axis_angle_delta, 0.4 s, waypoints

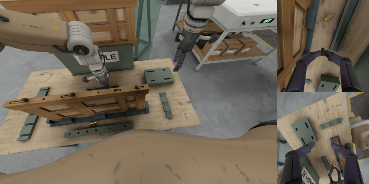R 376 -218 310, 0 1 -100, -93 36 0, 45, tips 0 -31 146, 0 30 146. L 400 128 138, 1 -1 -100, 95 31 0, 3, tips 0 10 145, 0 -10 145. Base. Camera 87 -9 609, 49 -7 -87, -13 -99 0

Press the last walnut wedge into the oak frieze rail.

right position: 0.0 0.0 0.0; gripper: 4.5; thumb: 0.0 -0.1 0.0; index: 0.0 0.1 0.0
left position: -4.3 -3.4 15.4; rotation: 0.06 0.07 -1.00 6.5; gripper: 0.0; thumb: 0.0 -2.4 -1.4; index: 0.0 3.5 -2.3
